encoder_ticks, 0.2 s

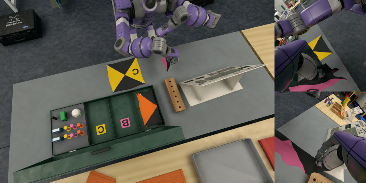R joints 125 17 -50 72 98 -96 -33, 563 2 203, 0 0 -100, -1 100 0, 0, tips 16 44 122, 22 56 125, 4 54 123, -13 52 122. L joints 130 38 -61 122 110 -77 0, 374 0 185, 0 0 -100, -1 100 0, 0, tips 13 -38 124, 17 -52 126, 4 -49 125, -12 -47 121. Torso joints 257. Base. Camera 1042 -327 1022, -37 8 -93, 26 96 -2
3471,2240,1475,2862,3158,953,1676,0,16,44,122,22,56,125,4,54,123,-13,52,122,3522,2475,1354,3434,3298,1168,2045,0,13,-38,124,17,-52,126,4,-49,125,-12,-47,121,257,0,0,2048

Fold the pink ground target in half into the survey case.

3471,2240,1475,2861,3157,953,1675,0,17,59,116,20,45,121,4,52,123,-13,52,122,3522,2475,1354,3434,3297,1168,2046,0,18,-58,116,19,-37,120,5,-43,122,-12,-48,121,257,0,0,2048
